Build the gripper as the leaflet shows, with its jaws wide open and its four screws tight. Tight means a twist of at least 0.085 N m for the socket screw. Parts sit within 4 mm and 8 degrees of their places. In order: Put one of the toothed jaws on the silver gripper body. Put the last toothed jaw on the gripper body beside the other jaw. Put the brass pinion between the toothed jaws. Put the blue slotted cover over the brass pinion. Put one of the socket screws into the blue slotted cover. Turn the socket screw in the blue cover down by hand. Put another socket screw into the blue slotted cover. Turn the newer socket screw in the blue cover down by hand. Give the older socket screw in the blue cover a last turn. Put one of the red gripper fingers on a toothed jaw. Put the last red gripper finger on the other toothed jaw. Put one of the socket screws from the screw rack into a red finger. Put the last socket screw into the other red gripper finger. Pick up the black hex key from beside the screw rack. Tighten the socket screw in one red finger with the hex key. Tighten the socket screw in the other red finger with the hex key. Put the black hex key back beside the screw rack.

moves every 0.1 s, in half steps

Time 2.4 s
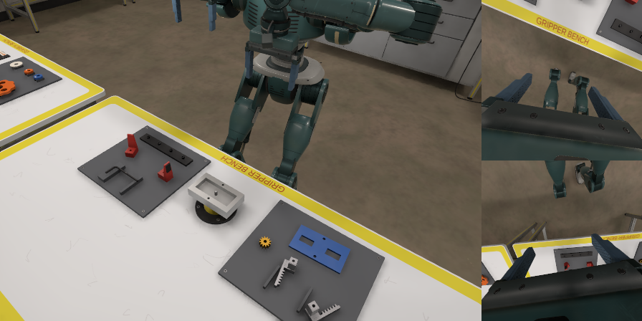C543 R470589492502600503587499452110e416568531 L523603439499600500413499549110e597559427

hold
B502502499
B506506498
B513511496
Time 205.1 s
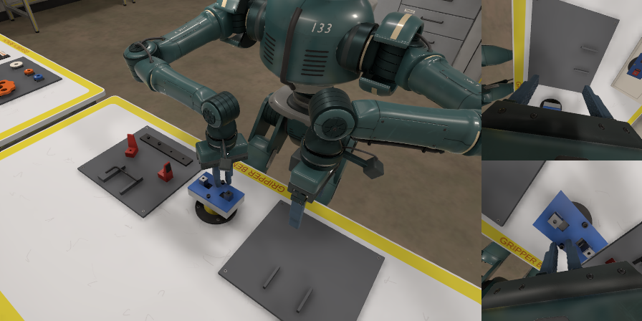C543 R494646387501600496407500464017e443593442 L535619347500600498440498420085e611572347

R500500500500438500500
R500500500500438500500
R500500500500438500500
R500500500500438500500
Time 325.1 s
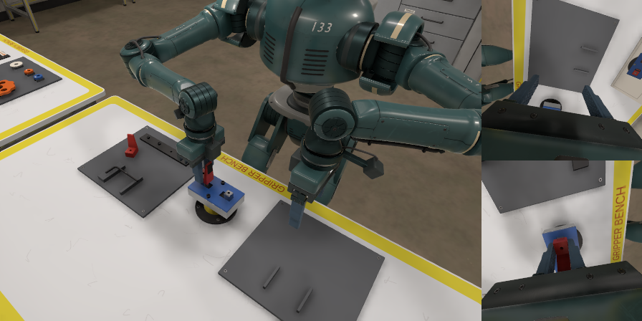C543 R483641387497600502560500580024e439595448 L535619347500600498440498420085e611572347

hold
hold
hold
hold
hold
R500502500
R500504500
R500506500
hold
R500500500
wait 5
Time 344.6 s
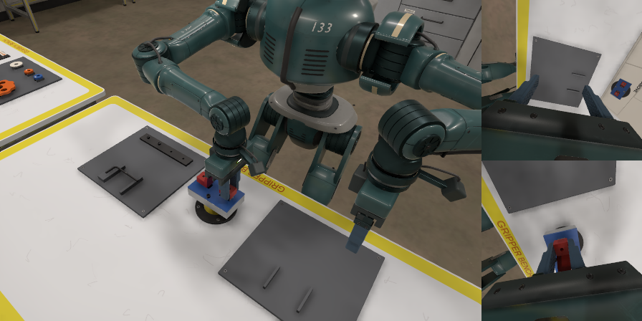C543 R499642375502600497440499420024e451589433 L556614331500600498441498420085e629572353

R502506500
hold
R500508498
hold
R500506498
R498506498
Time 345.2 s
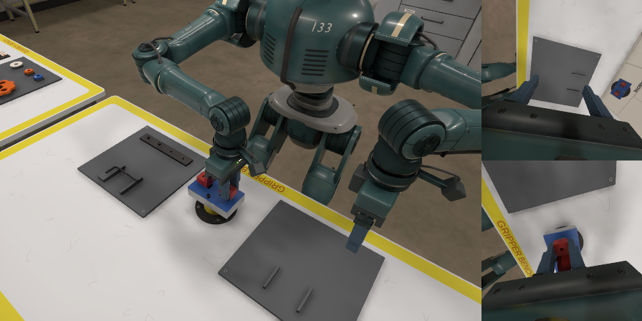C543 R499642375502600497440499420024e451589433 L556614331500600498441498420085e629572354

R496506499
R496508501
R498508502
R499506504
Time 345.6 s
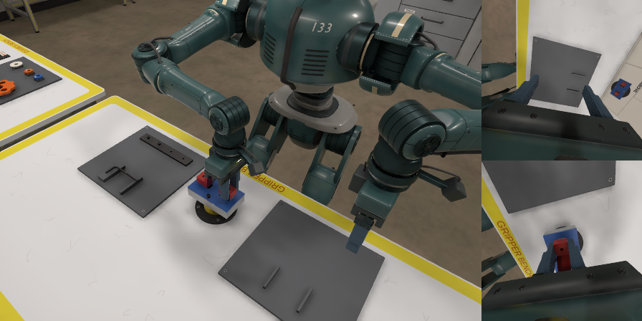C543 R499642375503600497440499420024e451589433 L556614331500600498441498420085e629572353

R499508504
R499508504
R503508506
R504506501
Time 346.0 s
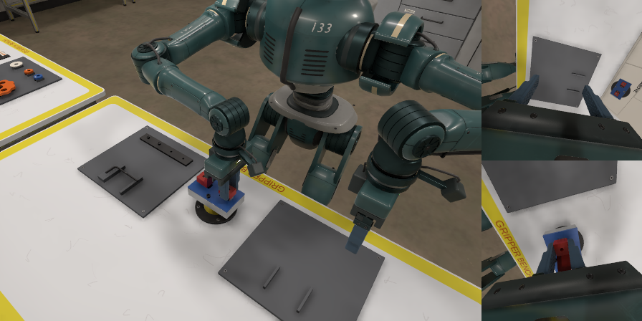C543 R498643375502600497440499420024e450590433 L556614331500600498440498420085e629572353

R502502500
R500502498
R500504500500500500500
R500506500
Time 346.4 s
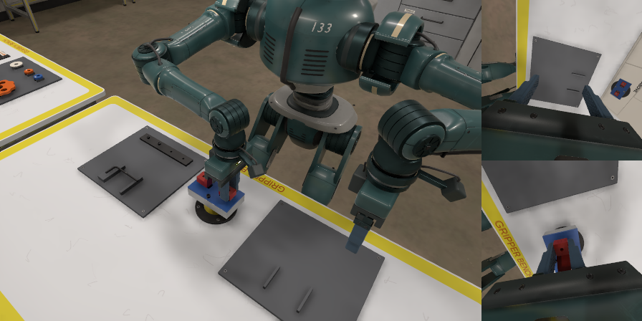C543 R498643375502600497440499420024e451590433 L556614331500600498441498420085e629572353

R500506500
R500508500
R500506500
R500508500
R500510500
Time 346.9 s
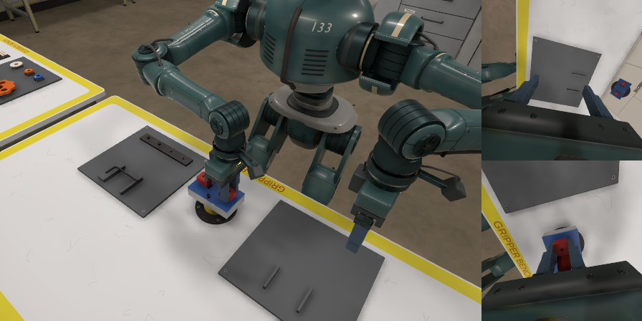C543 R498644375502600497440499420024e451591433 L556614331500600498440498420085e629572354

hold
hold
hold
R500508500
R498506500
hold
R500500500
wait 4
R500500500500500500516
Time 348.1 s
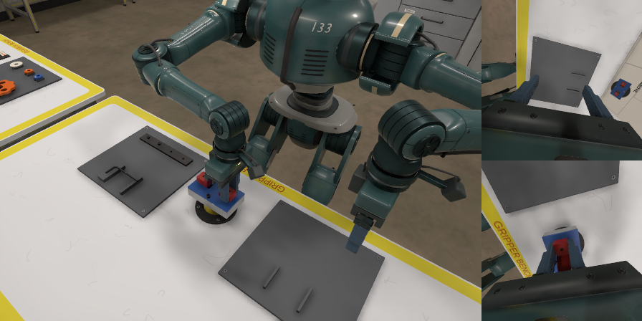C543 R498644375502600497440499420024e451590433 L556614331500600498441498420085e629572353

hold
hold
hold
hold
hold
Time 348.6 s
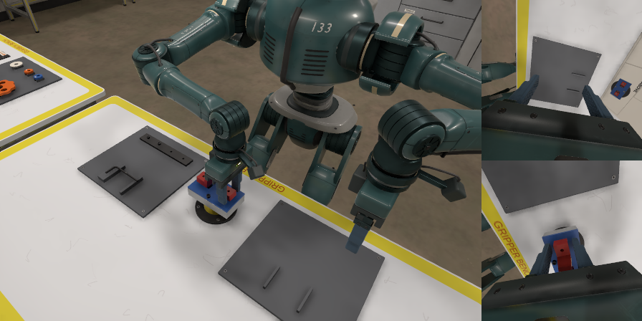C543 R498644375502600497440499420040e451590433 L556614331500600498441498420085e629572353

R500496498
R500486498
R500470500
R500448502
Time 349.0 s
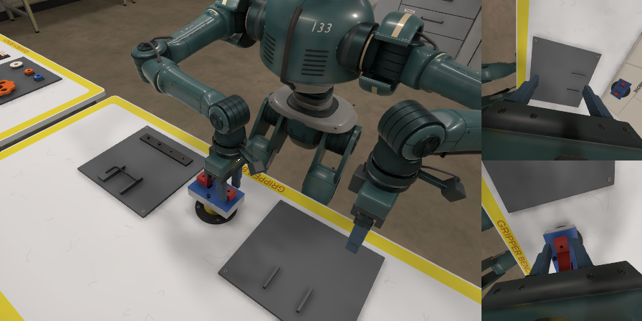C543 R498641375502600497440499420040e451589433 L556614331500600498440498420085e629572353

R501434504
R499432508
R498444512
R496464513
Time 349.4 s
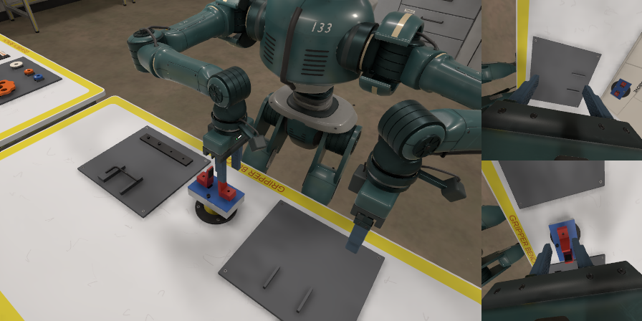C543 R498626377502600496440499420040e450582433 L556614331500600498440498420085e629572353

R496480511
hold
hold
hold
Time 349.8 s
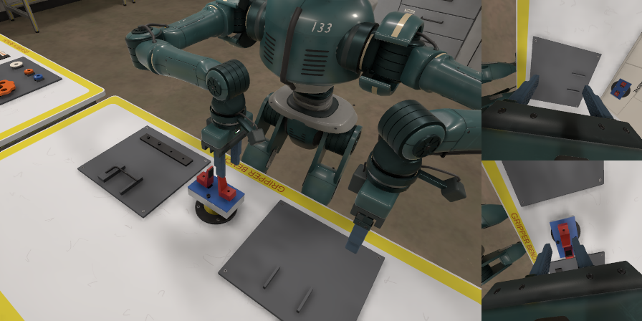C543 R498625378502600497440499420040e449581434 L556614331500600498441498420085e629572353

R495502507500500500486
R488502518
R479502533
R471502547
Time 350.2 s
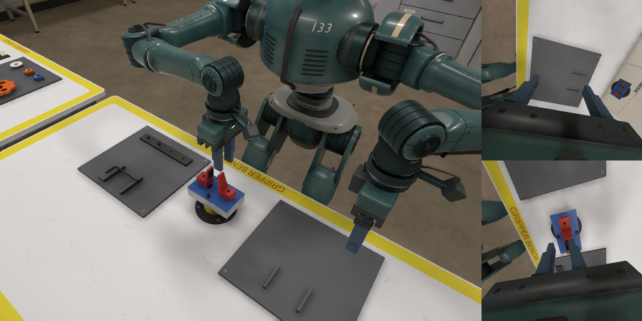C543 R494625383502600496440499420026e445581437 L556614331500600498441498420085e629572353

R462504556
R458504561502498500500
R457508565
R457512565
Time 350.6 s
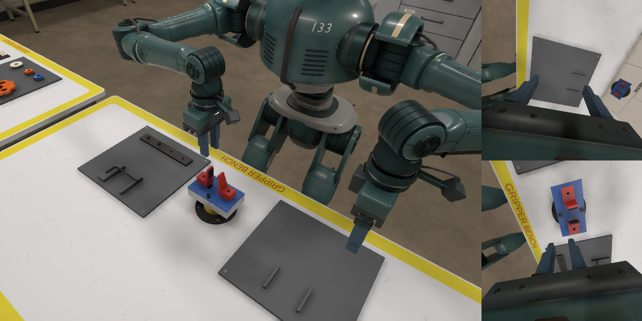C543 R485627396502600497441499420026e436583449 L556614331500600498441498420085e629572354

R454518559
R453522553
R451526554
R451528554
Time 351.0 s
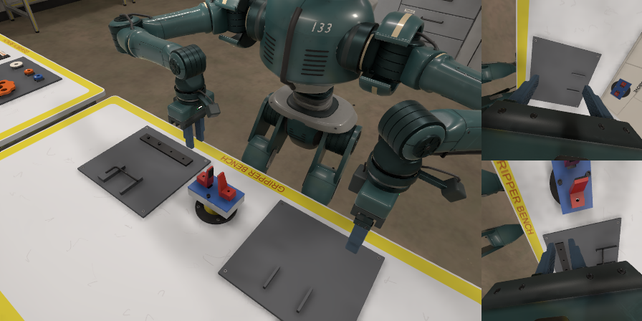C543 R476631407503600497441499419026e429585464 L556614331500600498441498420085e629572353

R451530550
R448530548
R449528550
R451524552
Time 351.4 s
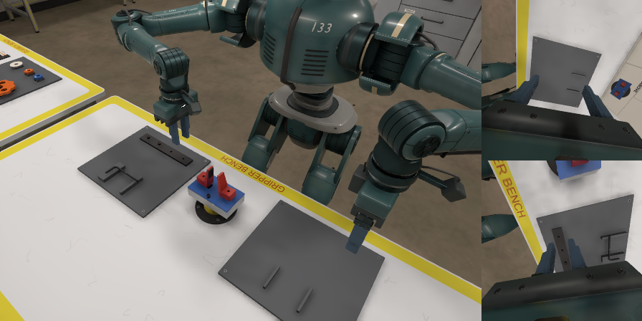C543 R465637417503600497441499419026e425588481 L556614331500600498441498420085e629572353

R451524554
R447528552
R447530550
R448532548
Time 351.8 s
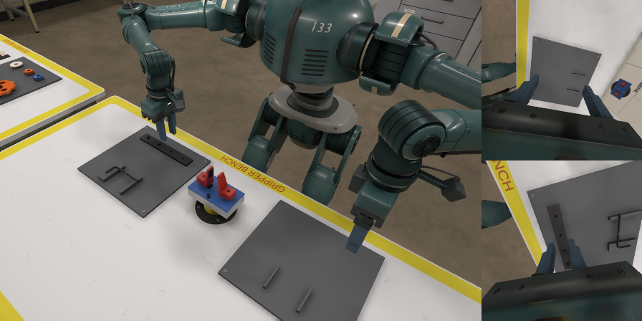C543 R452644430503600497441499419026e425588498 L556614331500600498441498420085e629572354

R454538541
R461546536
R470548527
R478546517
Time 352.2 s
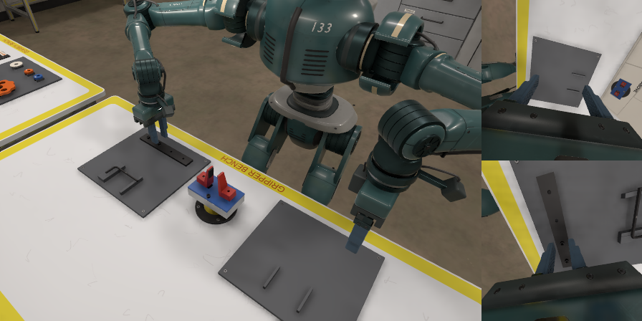C543 R444653437503600497441499419026e427588509 L556614331500600498441498420085e629572354

R487536508
R494524503
R500510500
hold
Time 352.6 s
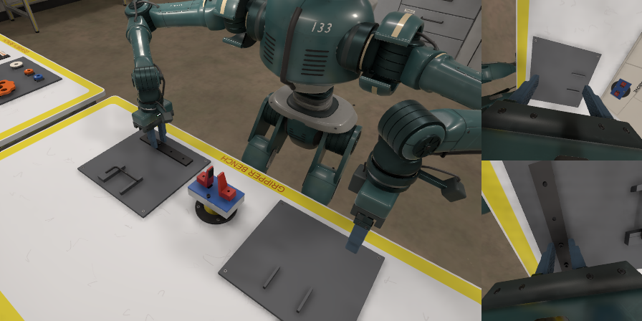C543 R443658437502600497441499419026e427590509 L556614331500600498441498420085e629572353

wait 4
R500502500
R500504500
hold
R500502500
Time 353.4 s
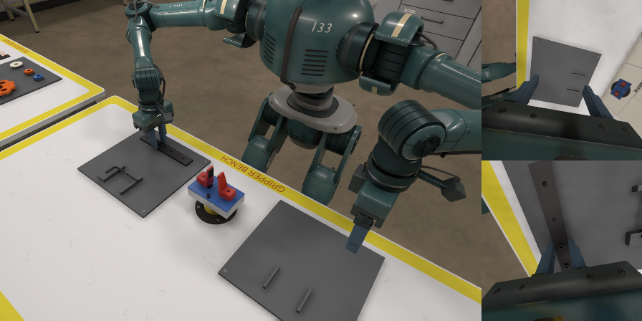C543 R443658437502600497441499419026e427590509 L556614331500600498440498420085e629572353

R500502500
R500502500
R500502500
R500504500
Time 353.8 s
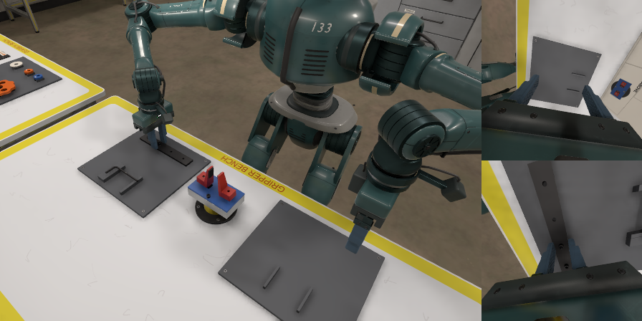C543 R443659437502600497441499419026e427590509 L556614331500600498440498420085e629572353

hold
R500502500
R500502498
hold
R500500500
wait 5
R502500500
hold
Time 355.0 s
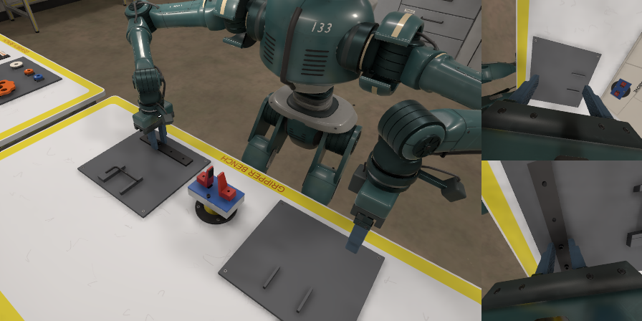C543 R444659437502600497441499419026e427590509 L556614331500600498441498420085e629572353

hold
R500498502
hold
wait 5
R498498502
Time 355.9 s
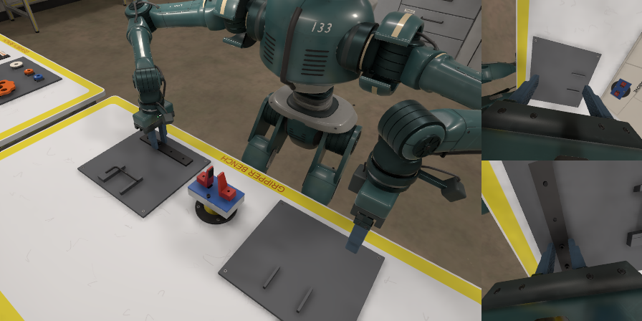C543 R444659438502600497441499419026e427590509 L556614331500600498441498420085e629572353

hold
R500500500
hold
hold
R500500500500500500474
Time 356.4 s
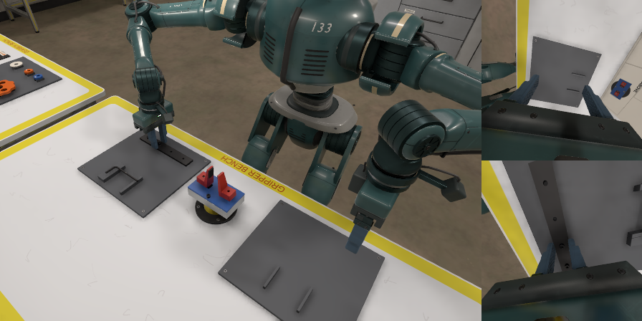C543 R443659438502600497441499419026e427590510 L556614331500600498441498420085e629572353

hold
hold
hold
hold
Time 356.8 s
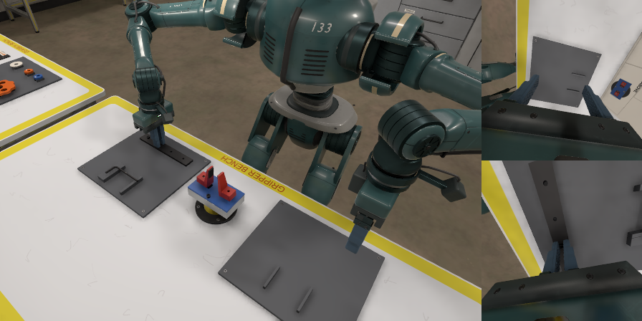C543 R444659438502600497441499419009e427590510 L556614331500600498441498420085e629572353

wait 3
R500496500
R498492498
R498488498
R500486500
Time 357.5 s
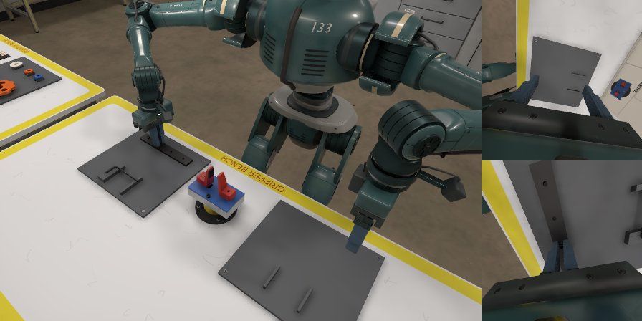C543 R443657437502600497441499419009e427589510 L556614331500600498441498420085e629572353

R500486500
R500488500
R500486500
R500480498
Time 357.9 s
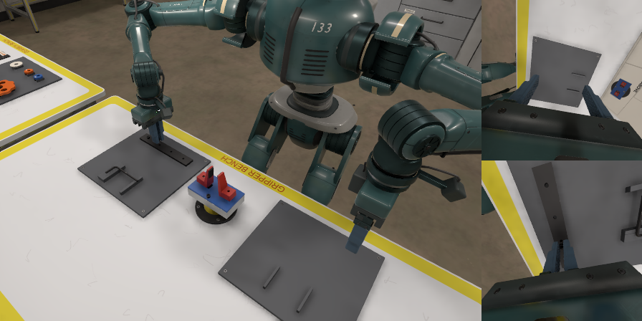C543 R443654437502600497441499419009e427589510 L556614331500600498441498420085e629572353

R505468491
R512456482
R522452472
R533454463
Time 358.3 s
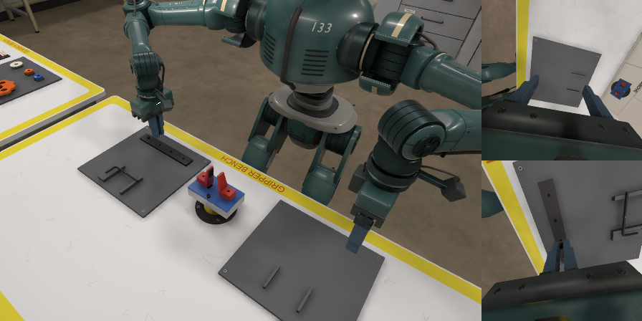C543 R446646434502600497441499420009e426587506 L556614331500600498441498420085e629572353

R544454453
R549458448
R547462447
R545464447
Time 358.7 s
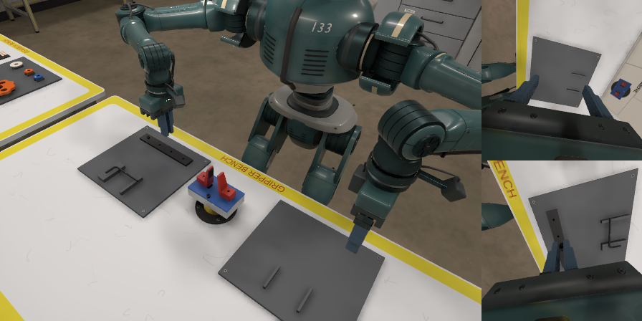C543 R456637423502600497441499419009e424588491 L556614331500600498441498420085e629572353

R545464449e501488425
R547462451
R545466451
R543472447
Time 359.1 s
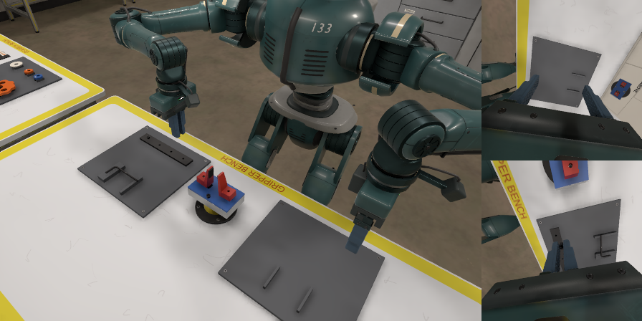C543 R466629413502600497441499419009e426585475 L556614331500600498440498420085e629572353

R544478445
R550480442
R552484440
R552488440
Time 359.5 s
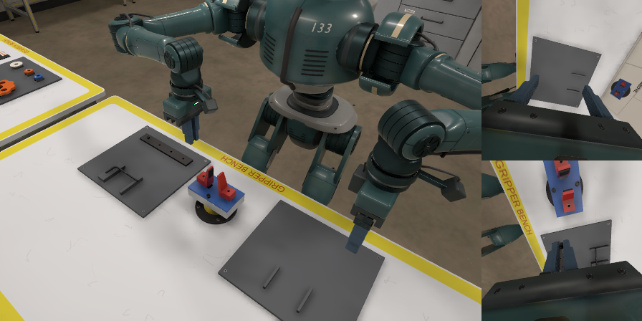C543 R476624400502600498441500419009e431584458 L556614331500600498441498420085e629572353

R551490438e536482430
R551490438e537466434 Le500500500
R553492437
R555498437
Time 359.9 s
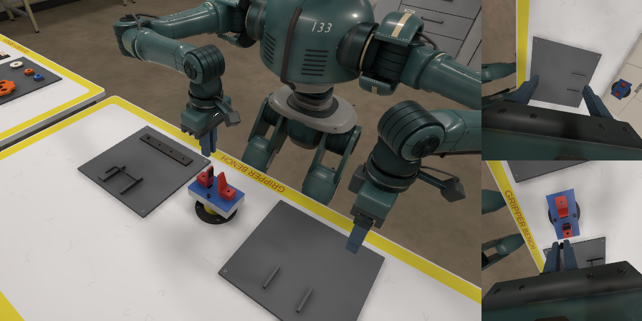C543 R488623387502600498441500420009e440579443 L556615331500600498441498420085e629573354

R550502440
R541514447
R532530459
R522544472
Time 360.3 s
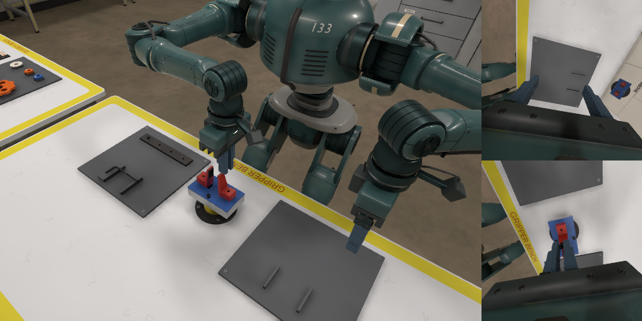C543 R497625376502600498441500419009e450579433 L556614331500600498441498420085e629572353

R510554486
R502556498
R498542502
R496526503
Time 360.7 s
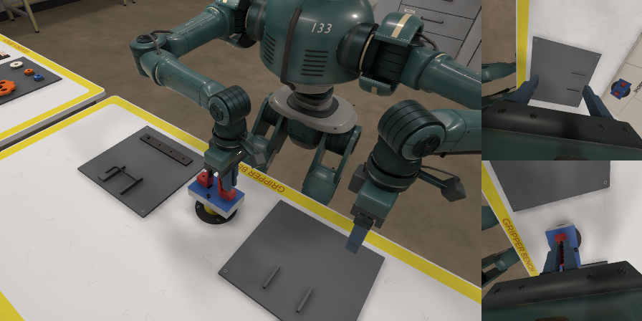C543 R499636374502600497441499419009e451585432 L556614331500600498440498420085e629572353

hold
R500504500
hold
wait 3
R500500502
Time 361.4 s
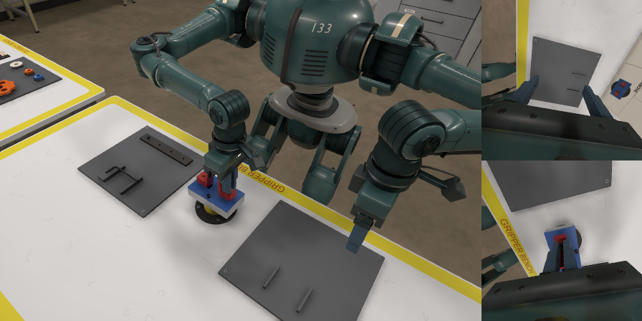C543 R498638374502600497441499419009e451585432 L556614331500600498441498420085e629572354

hold
hold
R500500502
hold
hold
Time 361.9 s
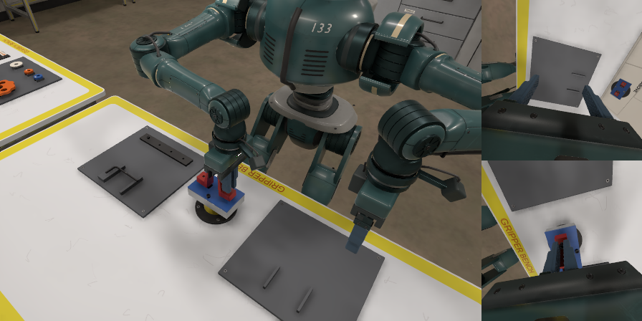C543 R498638375502600497441499419009e450585433 L556614331500600498441498420085e629572354

R500502500
hold
R500502500
R500502500
R500504500
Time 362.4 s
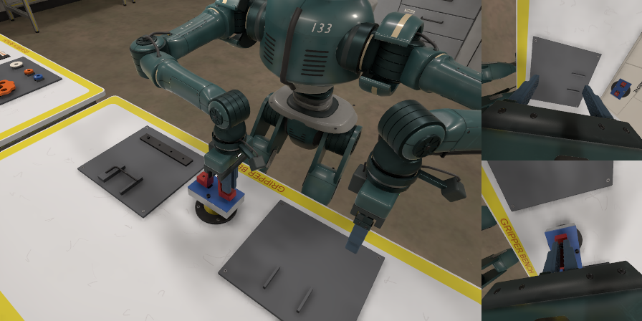C543 R498638375502600497441499419009e450586433 L556614331500600498441498420085e629572354

hold
R500502500
R500502500
R500504500
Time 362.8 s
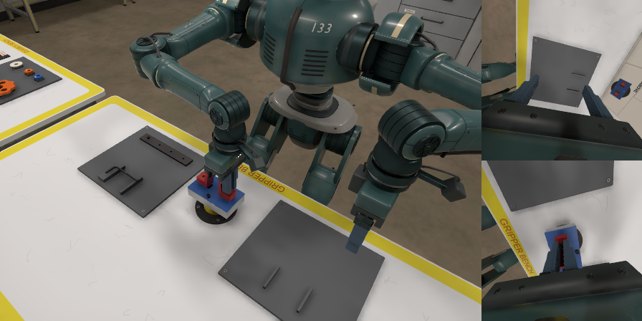C543 R498639375502600497441499419009e450586433 L556614331500600498441498420085e629572353

hold
R500500500
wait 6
R500500502
hold
R498498502
R498498500
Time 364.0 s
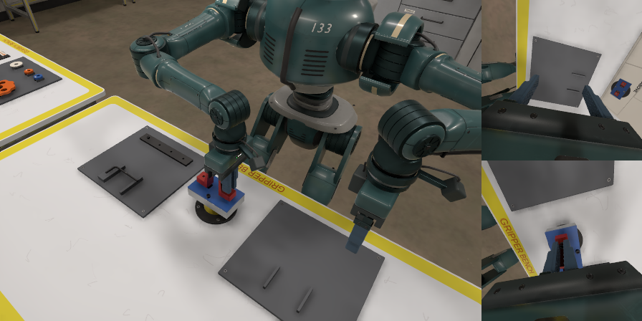C543 R498638375502600497441499419009e450586433 L556614331500600498441498420085e629572354

hold
hold
R500502500
R500504500
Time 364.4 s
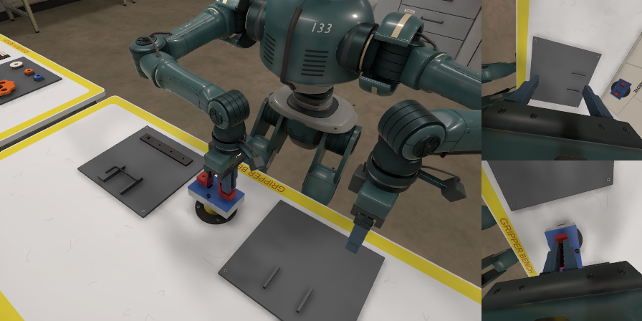C543 R498639375502600497441499419009e450586433 L556614331500600498441498420085e629572353

R500504500
R500504500
R500504500
hold
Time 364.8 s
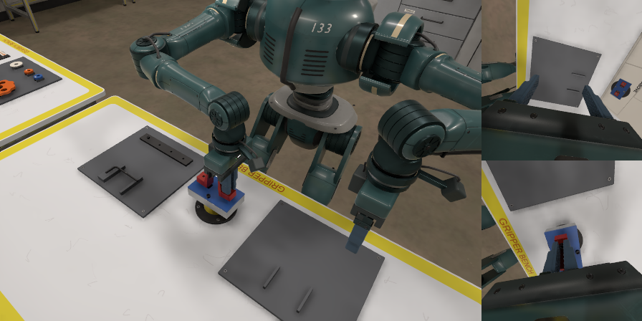C543 R498639375502600497441499419009e450586433 L556614331500600498441498420085e629572353

R500502500
R498502500
R498502498
R500502498
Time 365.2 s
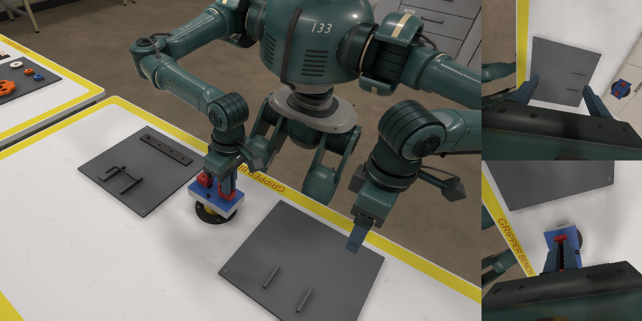C543 R498640375503600497441499419009e450586433 L556614331500600498441498420085e629572354

R502502500
R502504500
hold
R500500500
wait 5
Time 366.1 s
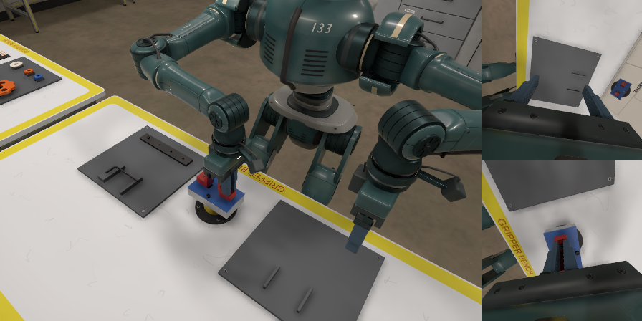C543 R498640375502600497441499419009e450587433 L556614331500600498441498420085e629572353

R500500500500500500517
hold
hold
hold
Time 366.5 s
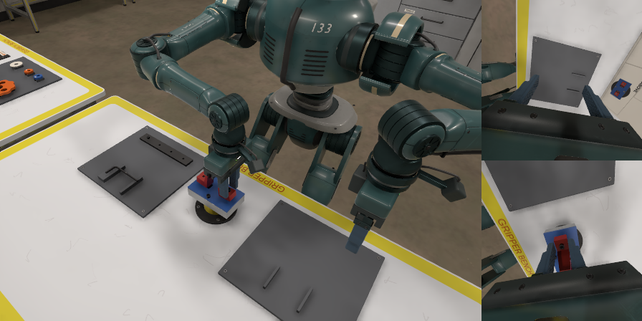C543 R498640375502600497441499419026e450587433 L556614331500600498441498420085e629572354

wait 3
R502492500
R502480500
R504460499
R504440501
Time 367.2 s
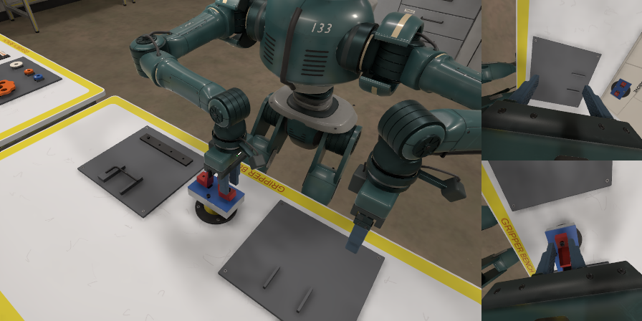C543 R499636375502600497441499419026e450584432 L556614331500600498441498420085e629572353

R505440503
R501454504
R498474502
hold
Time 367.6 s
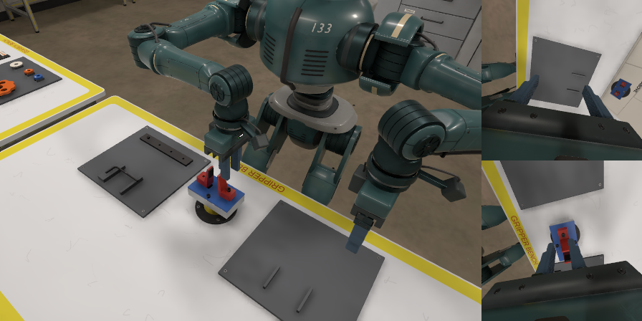C543 R499626376502600497441499419026e450579432 L556614331500600498441498420085e629572353

hold
R500500502500502500500
R499500504500504500500
R495500507500508500500
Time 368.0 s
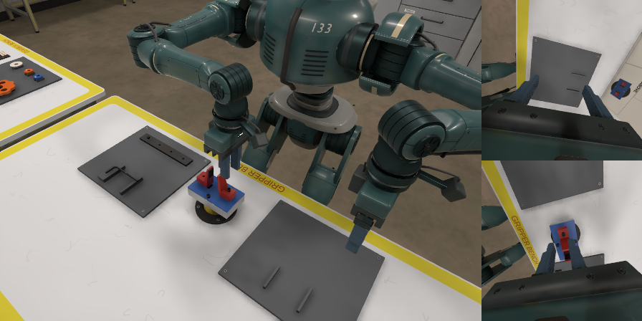C543 R499625376502600497440499420026e450579432 L556614331500600498441498420085e629572353

R490500514500516500500
R485500520500524500500
R479498523500530500500
R476498526500532500500
